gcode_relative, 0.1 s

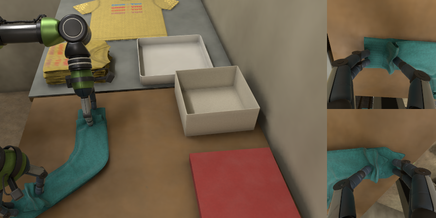R 254 -127 25, 3 2 -100, -80 -60 -3, 47, tips 0 -33 145, 12 32 147, -12 32 147. L 381 138 25, 0 -4 -100, 7 -100 4, 51, tips 0 35 146, 12 -33 147, -12 -33 147. Base. Camera 527 -525 636, 8 73 -68, 99 -11 -1

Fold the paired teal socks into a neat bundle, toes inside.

T1 G91 G1 X0.1 Y-0.4 Z-0.8 A0.0 B0.0 C0.0 S47.7
T2 G91 G1 X0.9 Y0.0 Z-1.4 A0.0 B0.0 C0.0 S51.1
